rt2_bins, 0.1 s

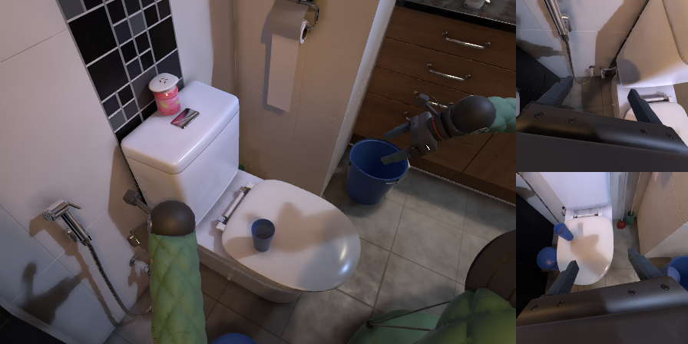R 542 67 788, 38 55 -74, 82 -57 0, 90. L 512 719 716, 54 31 -78, 49 -87 0, 100. Camera 58 603 1409, 61 -20 -77, -28 -96 3

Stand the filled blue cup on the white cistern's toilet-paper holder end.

0 128 128 128 128 128 128 46 125 111 122 128 128 120 24
